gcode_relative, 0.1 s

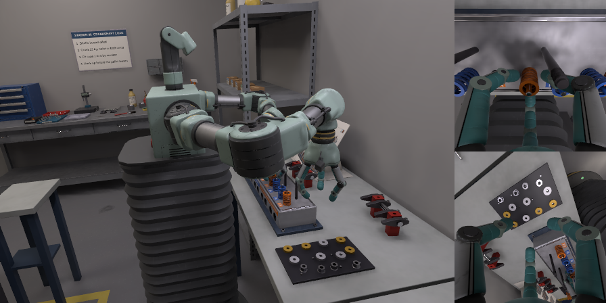R 390 -395 235, 0 0 -100, -50 87 0, 59, tips 0 -38 146, 32 19 146, -32 19 146. L 380 -30 120, 0 0 -100, 50 -87 0, 38, tips 0 27 146, 23 -13 146, -24 -14 146. Base. Camera 34 -1056 625, 15 93 -34, 98 -18 -6

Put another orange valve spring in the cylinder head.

T1 G91 G1 X0.0 Y0.0 Z0.0 A0.0 B0.0 C0.0 S59.3
T2 G91 G1 X-0.4 Y-0.1 Z9.3 A0.0 B0.0 C0.0 S39.8
